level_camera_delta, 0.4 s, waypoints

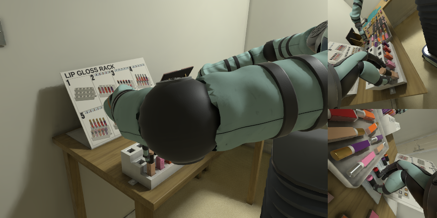R 92 422 1032, -28 93 24, -66 0 -75, 25, tips 13 21 104, 18 59 105, 4 58 105. L -38 365 578, 0 100 -2, -37 -2 -93, 27, tips 13 -19 104, 18 -59 106, 3 -59 105. Base. Camera 466, 0 37 93, 100 0 0

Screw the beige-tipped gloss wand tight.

R500500500500500500501t500500500i500500500m500500500 L502500501500418501499t500500500i500499500m500499500 B500500500
